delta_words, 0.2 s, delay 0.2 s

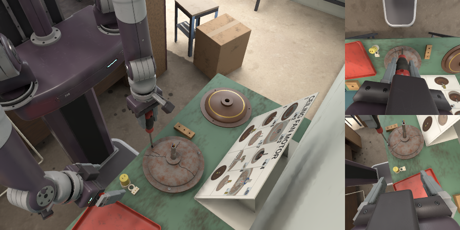R -174 658 274, 39 82 42, 73 0 -68, 94. L -78 666 481, 0 100 0, 77 0 64, 33. Base. Camera 865, 0 80 60, 100 0 0

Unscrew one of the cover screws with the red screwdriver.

R right 0 L left 2 down 2 near 2 ccw 20 close 10 B500500500
